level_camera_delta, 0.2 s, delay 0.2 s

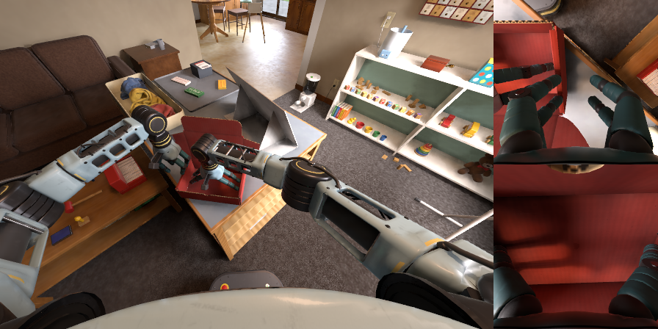R -128 590 352, -2 100 3, -99 -2 15, 112, tips 19 -94 113, 19 93 114, -19 93 114, -19 -94 113. L -269 511 375, 0 100 0, -99 0 15, 40, tips 18 28 131, 19 -28 131, -19 -29 132, -19 28 131. Base. Head -3 53. Camera 1419, 0 80 60, 100 0 0

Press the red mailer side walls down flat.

R498502496t500500500i500501499m500501499r500499499 L500506500500500500501t500500500i500500500m500501499r500500500 B500500500
